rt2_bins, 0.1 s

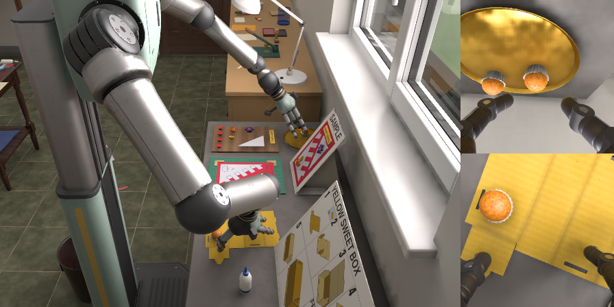R 335 -122 30, -14 26 -96, 88 48 0, 100, tips 0 -60 145, 23 103 129, 0 58 146, -23 103 129. L 617 487 69, 61 -6 -79, 9 100 0, 51, tips 0 35 145, 23 -102 129, 0 -34 147, -23 -101 131. Base. Camera 294 -985 963, 2 81 -58, 100 -3 -1

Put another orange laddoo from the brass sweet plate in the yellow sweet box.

0 128 128 128 128 128 128 52 128 128 128 128 128 128 128 128 128 128 128 128 131 128 122 128 128 128 152 128 128 128 128 128 128 128 128 128 128 128 128 128 128 128
